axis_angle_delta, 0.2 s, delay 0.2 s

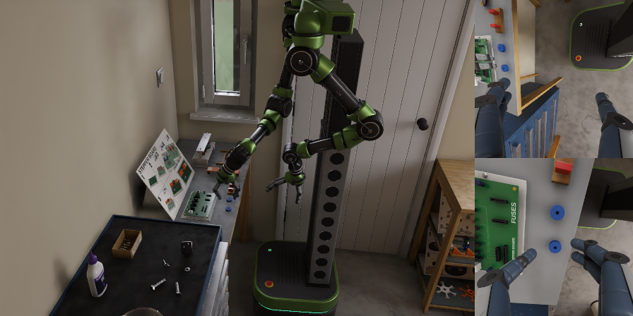R 378 166 873, -4 -2 -100, -98 -19 5, 52, tips 0 -36 145, 12 34 146, -12 34 146. L 114 202 926, 38 -11 -92, -92 8 -39, 126, tips 0 75 145, 12 -74 147, -12 -74 147. Base. Camera 201 1791 2083, 7 -85 -52, -100 -8 0

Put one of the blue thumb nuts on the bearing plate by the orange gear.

right position: -0.6 1.7 -0.2; rotation: 0.06 0.02 1.00 8.1; gripper: 5.3; thumb: 0.0 0.0 0.0; index: 0.0 0.0 0.0; middle: 0.0 0.0 0.0
left position: 0.0 0.0 0.0
base: 0.0 0.0 0.0
